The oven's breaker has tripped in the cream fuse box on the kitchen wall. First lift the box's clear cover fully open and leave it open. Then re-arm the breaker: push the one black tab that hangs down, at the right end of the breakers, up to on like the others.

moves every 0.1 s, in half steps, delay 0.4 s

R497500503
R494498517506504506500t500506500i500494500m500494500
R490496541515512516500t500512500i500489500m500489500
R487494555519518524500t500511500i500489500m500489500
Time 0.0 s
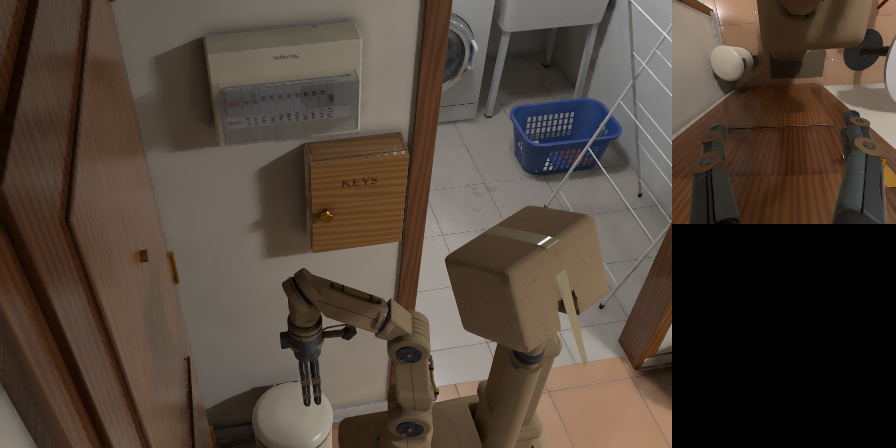C545 R490786444500600500519500402106t500437622i510562623m490562623e535758442

R485492559520518526500t500509499i500490499m500490499
R484492558520520528500t500507499i500490499m500490499
R485492554516522527500t500506500i500489500m500489500
R484492552513524528500t500506500i500488500m500488500
R484492552513526528500t500506500i500489500m500489500
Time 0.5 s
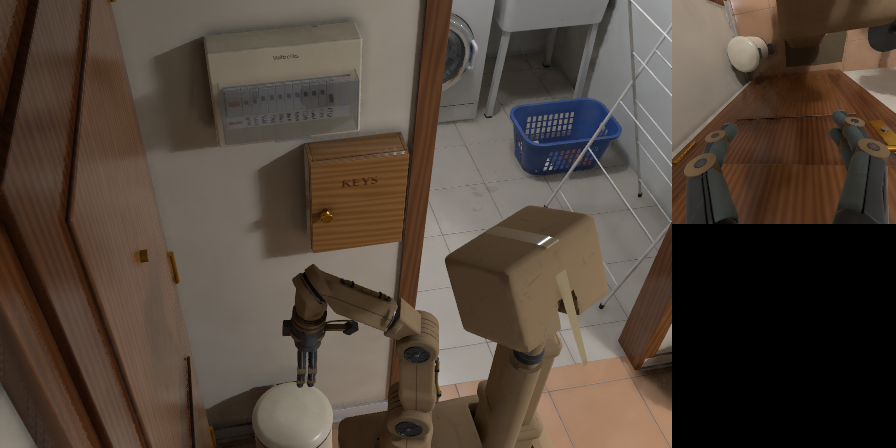C545 R488785453487599511508512401089t500448623i510551624m490551624e538758442

R484492550511526529500t500507500i500495500m500495500
R485492548509524529500t500508500i500496500m500496500
R484490545506524530500t500509500
R484490545504524529500t500501500i500496500m500496500
R486490546504524529500t500509499i500489499m500489499
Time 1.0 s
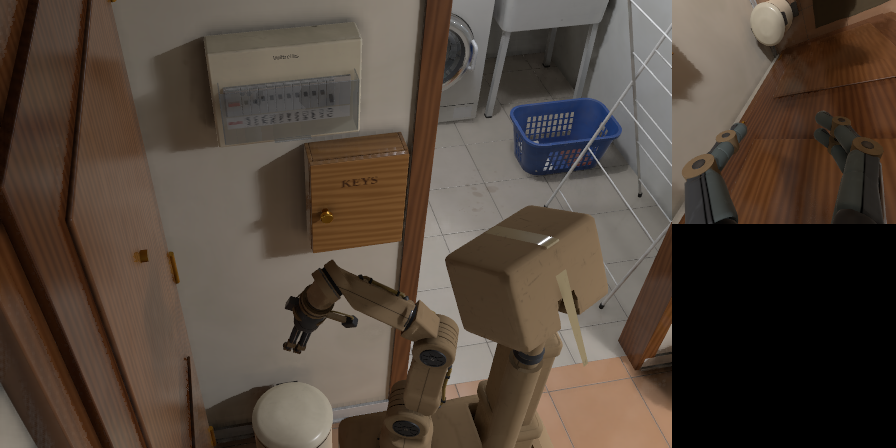C545 R484783467467590529482524405063t500457622i510535623m490535623e546759440

R486492546504524531500t500501500i500499500m500499500
R486490544504524531500t500510499i500496500m500496500
R487490542502524530500t500499500i500505500m500505500
R485490541499524532500
R486488544499522532500
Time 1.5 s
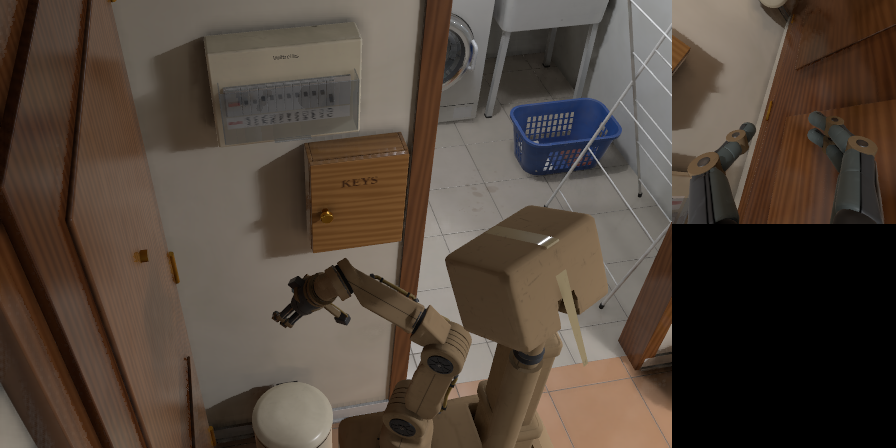C545 R480780480452577542455519413046t500467622i510528623m490528623e551760437

R488488545499522532500
R489488543499522533500
R490488541499520533500
R491488543499520533500
R491486543499520533500
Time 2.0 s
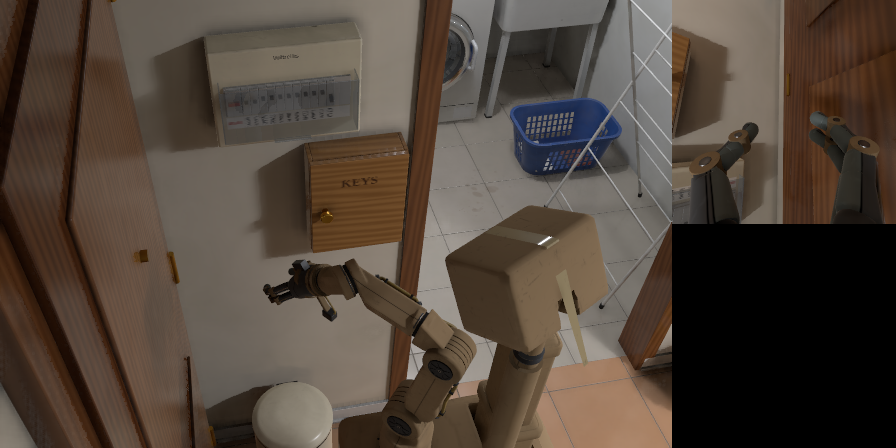C545 R477776491441561553434502425050t500468622i510532623m490532623e552760434

R491486542497518533500
R493486542497516533500
R495486543498516535500
R497486544498516535500
R497484544498516535500
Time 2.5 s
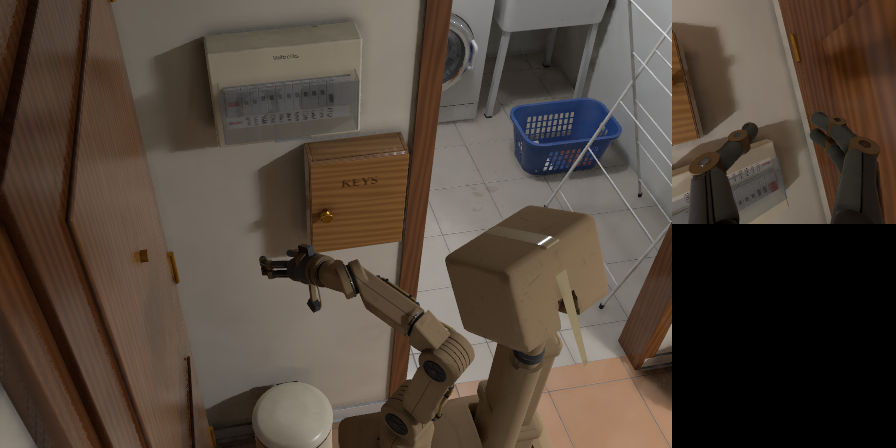C545 R475772502436543564424478439050t500467622i510532623m490532623e550760433

R497484544498514535500
R500484542498514535500
R503484544498514535500
R503484544500512536500
R505484544500512536500
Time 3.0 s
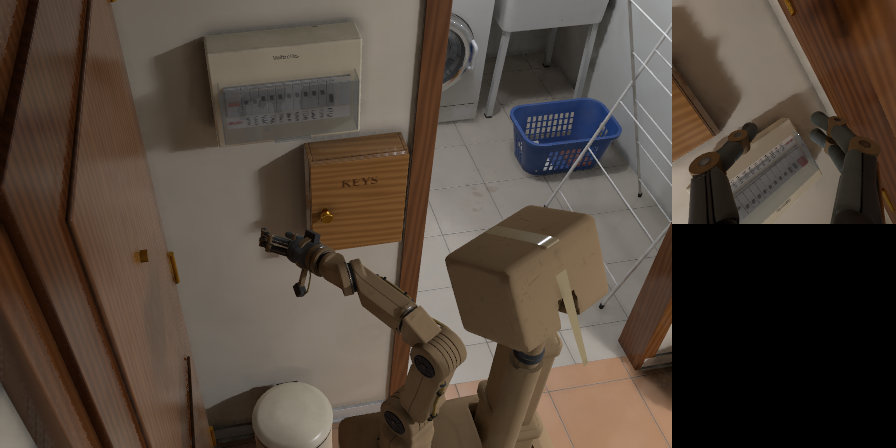C545 R474768514435523572428451451050t500467622i510532623m490532623e547759434

R505484544502510537500
R508484543502508537500
R509484541502508537500
R510482542504508537500
R510484542505508538500
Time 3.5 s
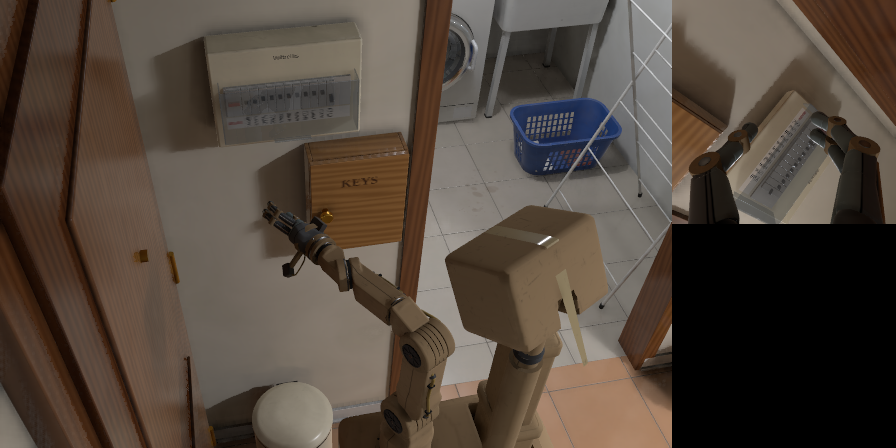C545 R475762526439503579444428459051t500467622i510532623m490532623e542758438

R510484542505506538500
R513484541507506539500
R516484540510506538500
R514484539511504536500
R514484537513502534500
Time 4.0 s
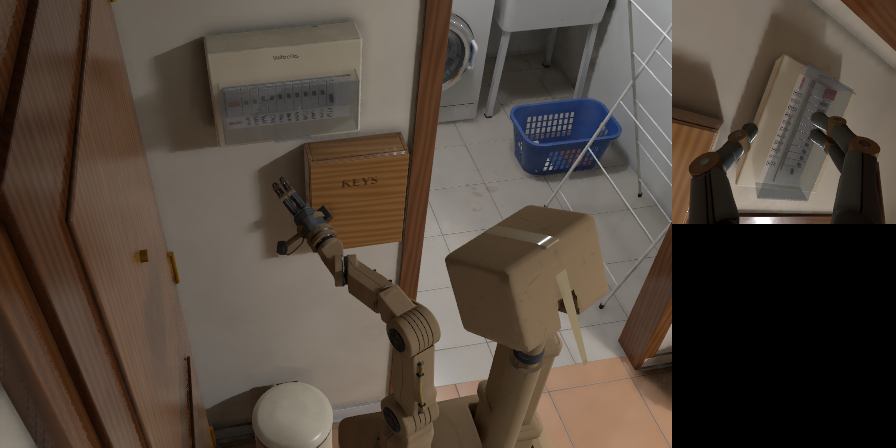C545 R478757537448480583470413460051t500467622i510532623m490532623e537758445

R517486536517502536500
R515486535519502535500
R516486533520500533500
R513490528520500526500
R510492520518500521500
